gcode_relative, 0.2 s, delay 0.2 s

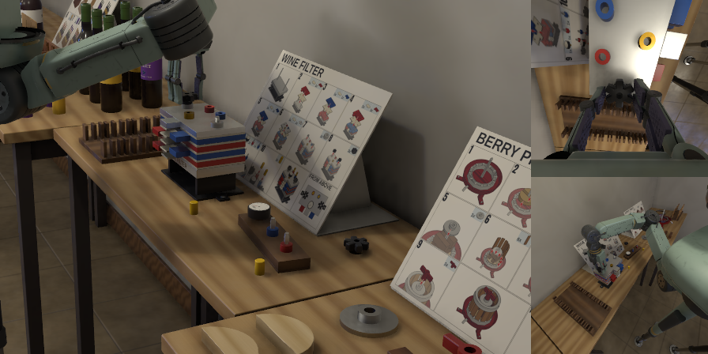R 532 266 184, 0 0 -100, -83 -56 0, 45. Base. Camera 664 -1549 655, 2 94 -34, 100 -1 3

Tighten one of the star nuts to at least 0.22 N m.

G91 G1 X0.0 Y0.0 Z0.0 A0.0 B0.0 C0.0 S56.1
